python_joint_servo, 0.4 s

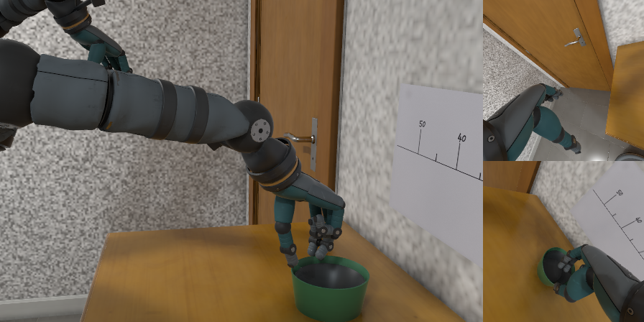R joints 64 118 -78 94 104 -38 -7, 296 -585 94, 3 -4 -100, 94 -33 4, 31, tips 15 24 124, 24 70 126, 7 70 125, -10 41 64, -22 39 56. L joints 127 6 -80 94 91 -100 89, 375 -76 307, 0 0 -100, -100 0 0, 96, tips 15 12 123, 21 -106 124, 4 -106 125, -13 -107 122, -28 -104 102. Torso joints 705. Camera -254 -854 351, 81 56 -20, 57 -82 1
right.servo_j([1.112, 2.056, -1.366, 1.633, 1.818, -0.666, -0.119])
right.gripper.move(0.031)
right.move_thumb(0.015, 0.024, 0.124)
right.move_index(0.024, 0.070, 0.126)
right.move_middle(0.007, 0.070, 0.125)
right.move_ring(-0.010, 0.041, 0.064)
right.move_little(-0.022, 0.039, 0.056)
left.servo_j([2.219, 0.102, -1.398, 1.646, 1.586, -1.743, 1.546])
left.gripper.move(0.096)
left.move_thumb(0.015, 0.012, 0.123)
left.move_index(0.021, -0.106, 0.124)
left.move_middle(0.004, -0.106, 0.125)
left.move_ring(-0.013, -0.107, 0.122)
left.move_little(-0.028, -0.104, 0.102)
torso.move(0.705)

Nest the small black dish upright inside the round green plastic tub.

right.servo_j([1.175, 2.152, -1.196, 1.623, 1.875, -0.912, -0.184])
right.gripper.move(0.032)
right.move_thumb(0.015, 0.023, 0.125)
right.move_index(0.024, 0.070, 0.125)
right.move_ring(-0.010, 0.040, 0.066)
right.move_little(-0.021, 0.039, 0.059)
left.servo_j([2.220, 0.102, -1.398, 1.644, 1.587, -1.743, 1.545])
